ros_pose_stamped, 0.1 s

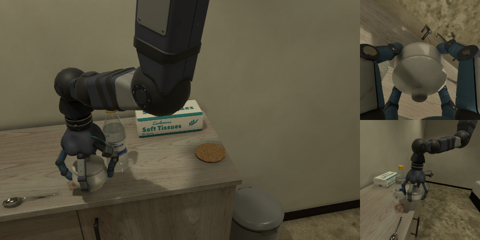R 288 -119 79, 0 0 -100, 93 38 0, 81, tips 0 -50 146, 49 0 146, 0 47 146, -48 0 146. Base. Camera -102 385 602, 24 -82 -52, -96 -29 0
pose: {position: {x: 0.2877, y: -0.1186, z: 0.0790}, orientation: {x: 0.559, y: 0.829, z: 0.001, w: 0.001}}
gripper: {position: 0.0809}
thumb: {thumb_x: 0.0000, thumb_y: -0.0496, thumb_z: 0.1461}
index: {index_x: 0.0486, index_y: 0.0001, index_z: 0.1463}
middle: {middle_x: 0.0000, middle_y: 0.0472, middle_z: 0.1465}
ring: {ring_x: -0.0483, ring_y: 0.0000, ring_z: 0.1464}
base: {forward: 0.0000, left: 0.0000, turn_left: 0.000}

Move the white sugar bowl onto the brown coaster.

pose: {position: {x: 0.2389, y: -0.1261, z: 0.0820}, orientation: {x: 0.559, y: 0.829, z: 0.001, w: -0.001}}
gripper: {position: 0.0661}
thumb: {thumb_x: 0.0000, thumb_y: -0.0296, thumb_z: 0.1414}
index: {index_x: 0.0195, index_y: -0.0016, index_z: 0.1383}
middle: {middle_x: -0.0002, middle_y: 0.0184, middle_z: 0.1385}
ring: {ring_x: -0.0189, ring_y: 0.0003, ring_z: 0.1385}
